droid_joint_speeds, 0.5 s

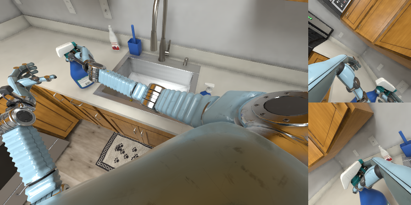R joints 51 -2 -30 55 -31 -24 136, 727 157 1127, 36 90 -24, 93 -37 3, 26, tips 16 62 130, 26 106 128, 7 103 128, -11 101 123, -28 98 106. L joints 12 16 13 106 29 -35 66, 619 268 1150, 61 -76 -21, -79 -62 -5, 108, tips 16 -23 126, 25 -155 127, 7 -155 127, -11 -156 122, -28 -156 103. Torso joints 538. Camera 81 -28 1482, 48 -22 -85, -42 -91 0

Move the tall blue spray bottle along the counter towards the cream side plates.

[0.00, 0.00, 0.00, 0.00, 0.00, 0.00, 0.00, 0.29, 0.002, -0.051, -0.005, -0.002, 0.071, -0.002, 0.000, 0.067, 0.000, 0.000, 0.067, 0.000, -0.003, 0.087, 0.003, 0.00, 0.00, 0.00, 0.00, 0.00, 0.00, 0.00, 0.00, 0.000, 0.000, 0.000, 0.000, 0.000, 0.000, 0.000, 0.000, 0.000, 0.000, 0.000, 0.000, 0.000, 0.000, 0.000, 0.000]
